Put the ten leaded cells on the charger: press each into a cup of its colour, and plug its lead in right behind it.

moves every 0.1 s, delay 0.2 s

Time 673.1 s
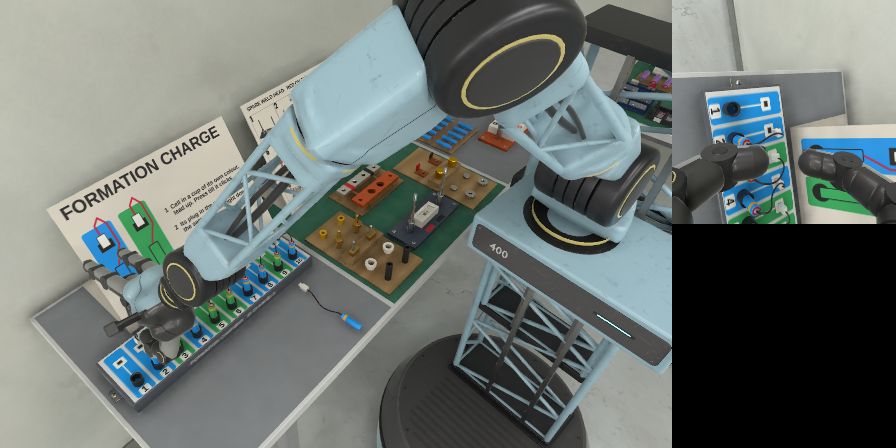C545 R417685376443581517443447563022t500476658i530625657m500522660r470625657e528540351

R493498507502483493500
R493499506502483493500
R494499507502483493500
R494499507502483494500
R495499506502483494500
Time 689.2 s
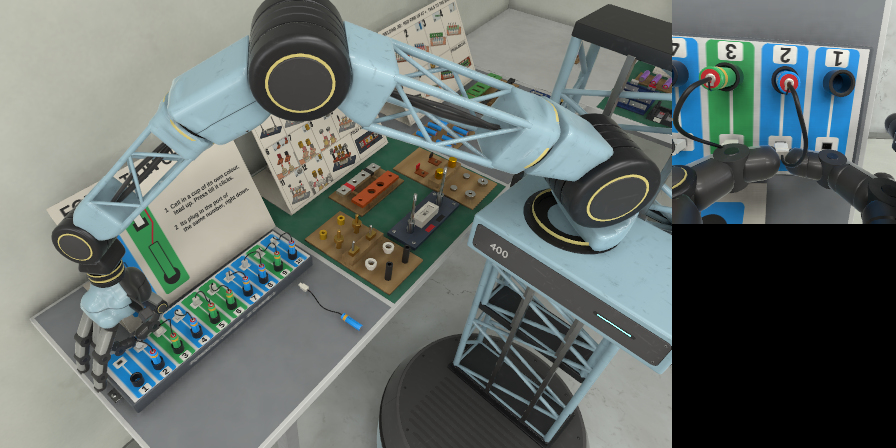C545 R405715386503599490436494424003t500484658i530595676m500511661r470595676e490570391

R500506499
R500506500502500501500
R500507500502500501500
R500507500502500502500
R500507500502500502500
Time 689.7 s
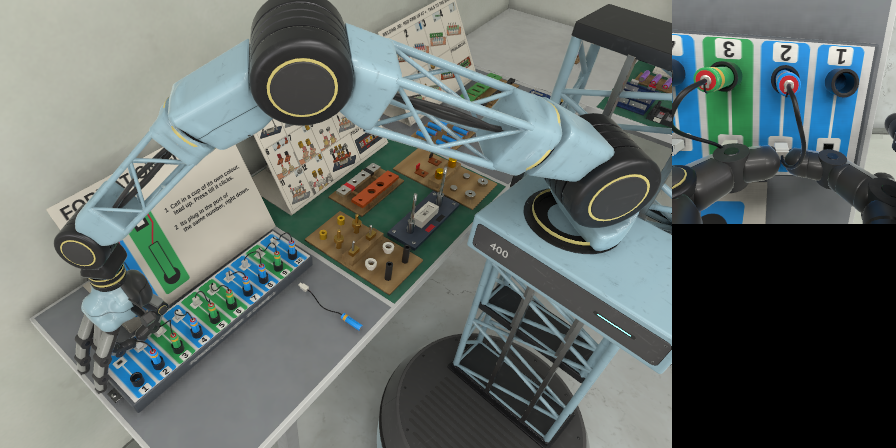C545 R405716386501600494436496423003t500484658i530595676m500511661r470595676e491570388

hold
R500507500
hold
R500507500
hold
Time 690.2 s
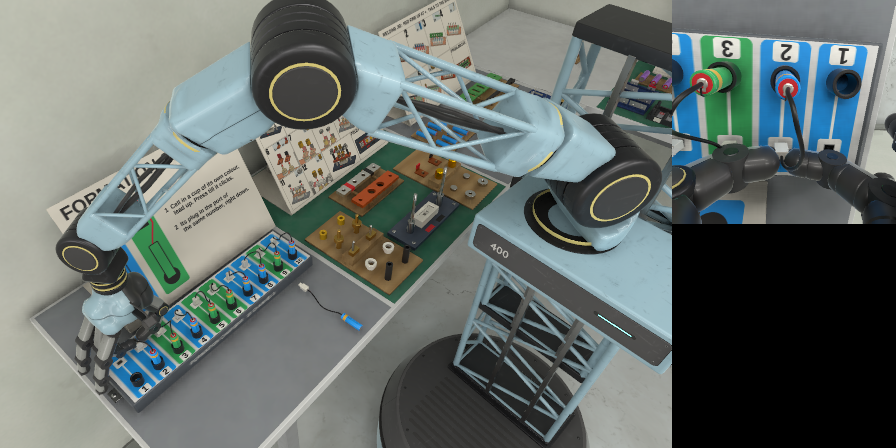C545 R405716386499600496436496423003t500484658i530595676m500510660r470595676e491570386

hold
R500508500
hold
R499509500
hold
R500509500
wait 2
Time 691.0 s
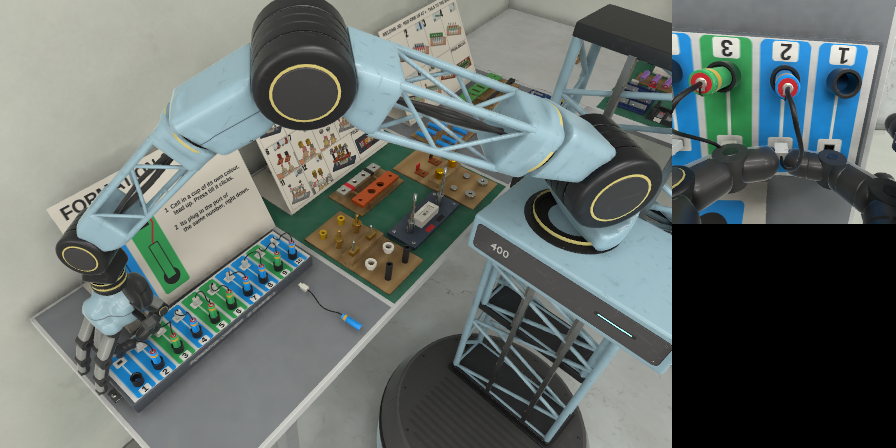C545 R405716386499600496436496423003t500484657i530595676m500510660r470595676e491570386

R500507500
R500506500
R500504500
R500503500
R500501500
R500499500500500501500
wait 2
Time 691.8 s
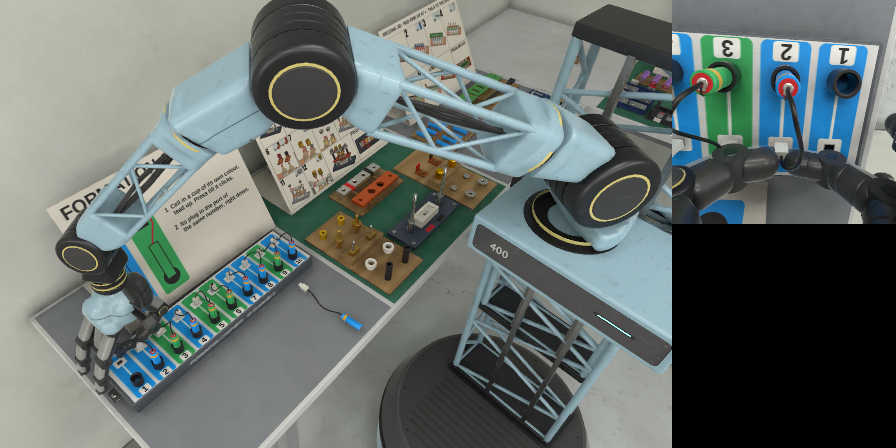C545 R405716386499600496436496423003t500484658i530595676m500510660r470595676e491569386

R500500500500500500500
Rt500505497i500507496m500493495r500507497
Rt500497500i500517491m500504498r500520489
Rt500492501i500522486m500511499r500522486
Rt500491501i500520487m500512500r500520486
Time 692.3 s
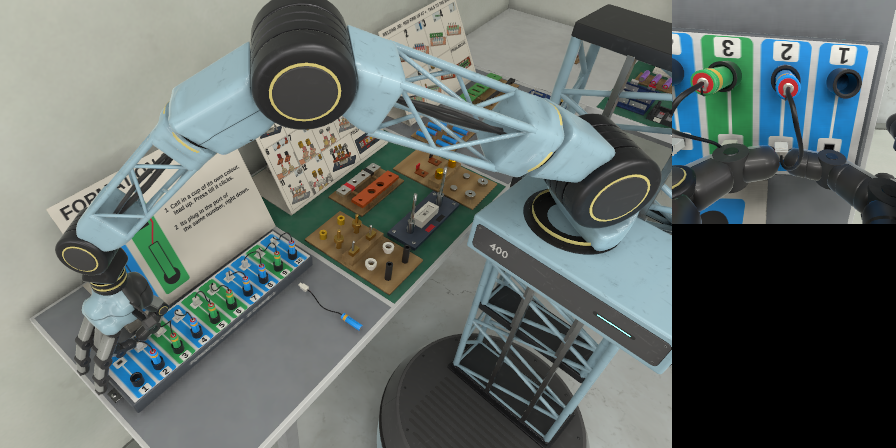C545 R405716386499600496436497423003t500484658i530602673m500510660r470603673e491569386

Rt500492500i500514489r500513489
Rt500494500i500509493m500504501
Rt500495499r500504497
Ri500504496
Ri500502498
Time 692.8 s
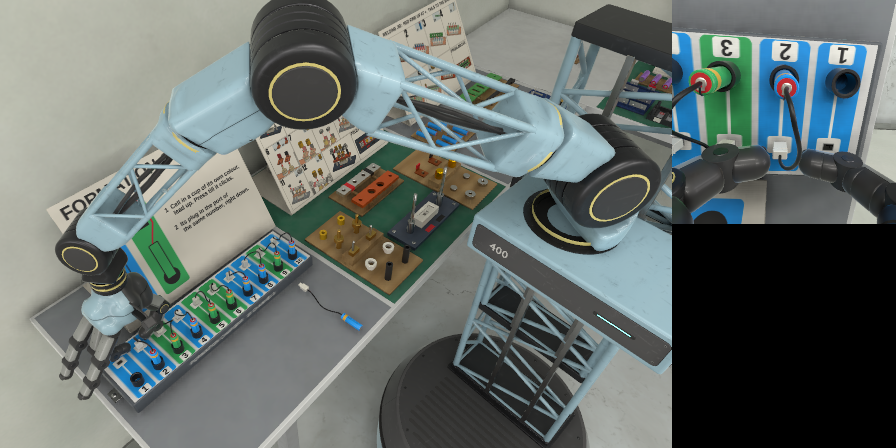C545 R405716386499600496436496423022t500476657i530623659m500522660r470624657e491569386

Rt500497502i500502498
Ri500503497
hold
hold
hold
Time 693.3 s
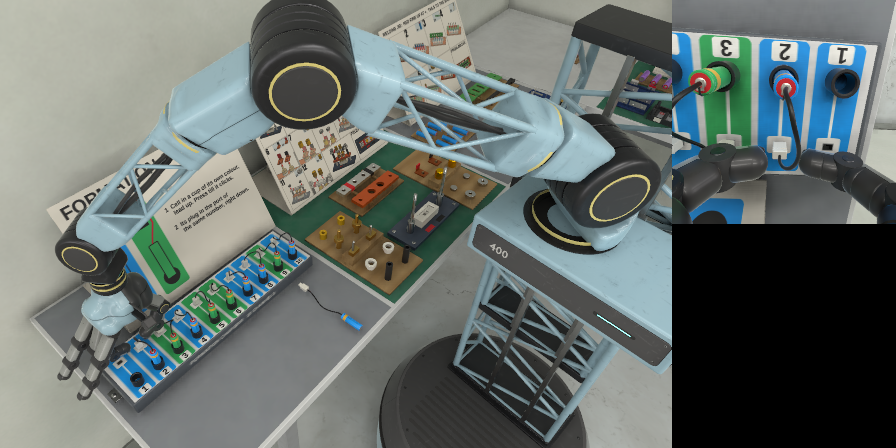C545 R405716386499600496436496423024t500475657i530622659m500522660r470625657e491569386

Rt500499502
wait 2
R499491501t500499501
R497480501500501501500
R497465501501504501500t500499500
R500456500501507501500t500501499
R504461501500512501500
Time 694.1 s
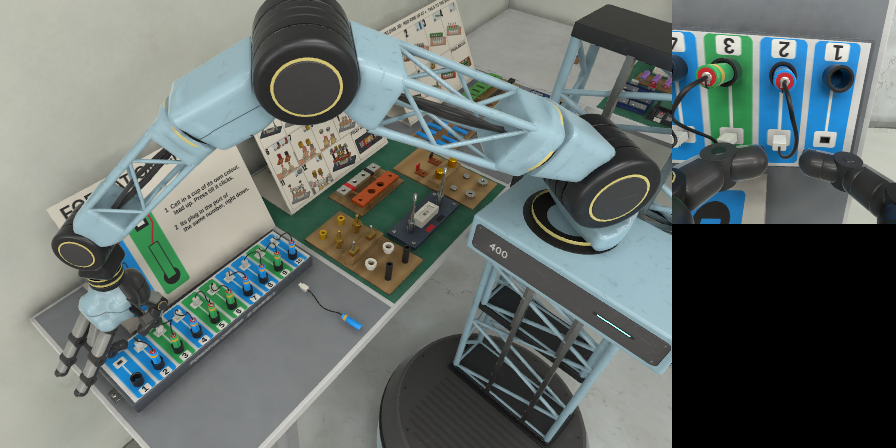C545 R404710387498600497435496424024t500475659i530622659m500522660r470625657e494564385

R509473503500517500500
R513486503500519499500
R515492501500519499500
R518494503500520500500
R520494503500519500500e514487487
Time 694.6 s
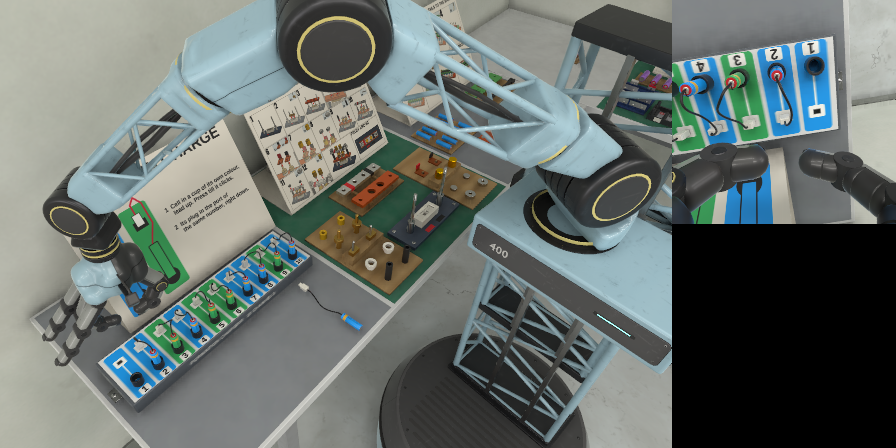C545 R408695387497600497417496445023t500475658i530622659m500522660r470625657e502554382

R521494503500519500500
R522495503500519500500
R523495504500519501500
R524496504500519501500
R526497504500519500500
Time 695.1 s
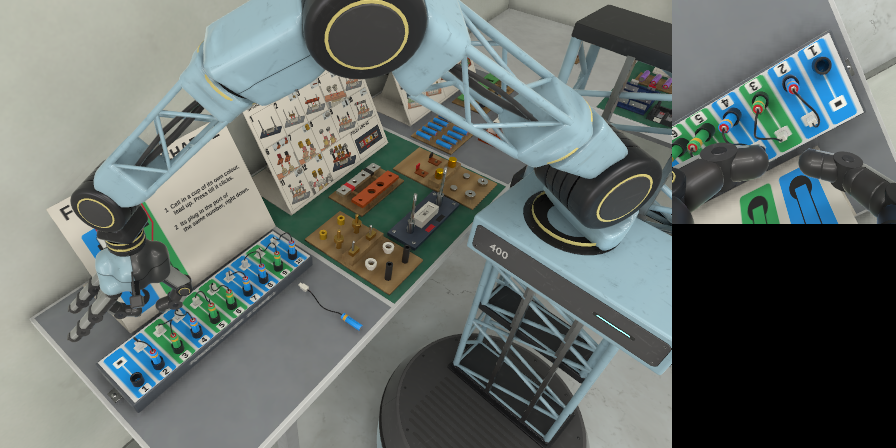C545 R419692389495600498403495478023t500475658i530622659m500522660r470625657e509546376

R527498504500519500500
R526497505500519501500
R527497504501519500500
R526499504501519500500
R525500504500519500500
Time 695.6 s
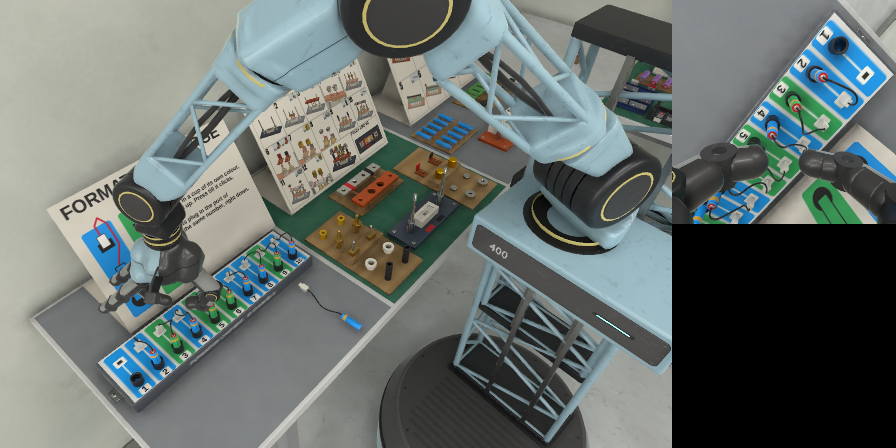C545 R433690391493600500401493514023t500475658i530622659m500522660r470625657e518539372

R525500505500519501500
R525499506501518500500
R524500505501518500500
R523501505501519500500
R523501506501519500500
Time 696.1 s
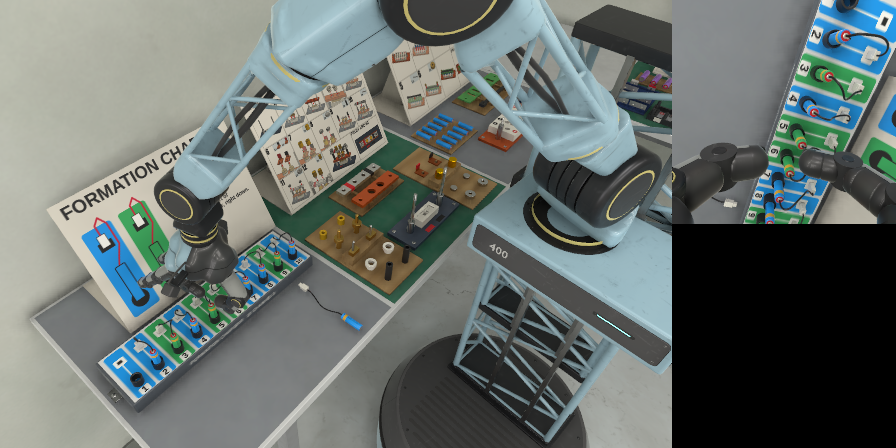C545 R446690394492600503412492547023t500475658i530622659m500522660r470625657e525534366

R522501506501519501500e510498484
R522502506501519501500e510499484
R522503507501519500500
R522503507501519500500
R522503507501519500500
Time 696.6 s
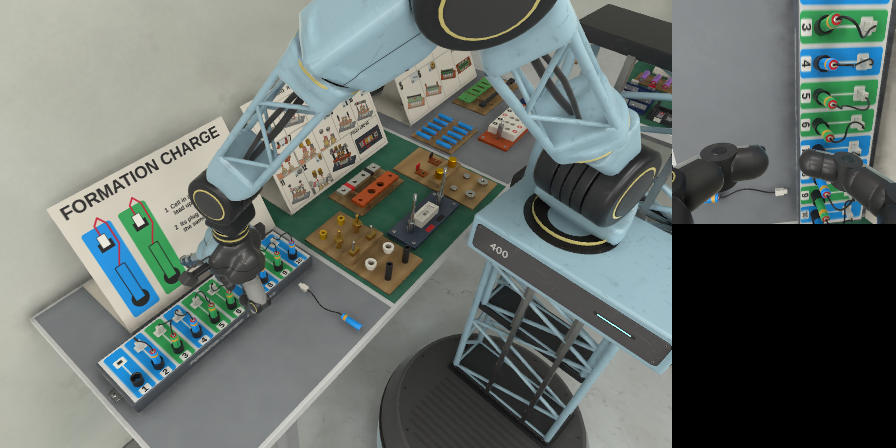C545 R458691397493599507435490575023t500475658i530622659m500522660r470625657e530533360

R522504508502519500500
R521505508502519500500
R521506508501519500500
R522506508501519500500
R522507508501519500500
